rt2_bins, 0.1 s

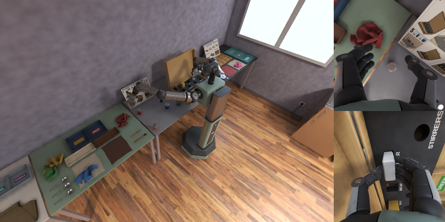R 649 -408 94, 0 0 -100, -100 -7 0, 21, tips 0 -20 144, 23 19 146, 0 19 146, -23 19 146. L 630 718 263, 38 27 -88, 57 -82 0, 74, tips 0 47 145, 23 -45 146, 0 -45 146, -23 -45 146. Base. Camera -698 1185 1618, 52 -40 -76, -62 -79 -1

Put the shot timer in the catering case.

0 128 128 125 128 128 128 242 128 128 128 128 128 128 128 128 128 128 128 128 128 128 128 128 128 128 104 128 128 128 128 128 128 128 128 128 128 128 128 128 128 128
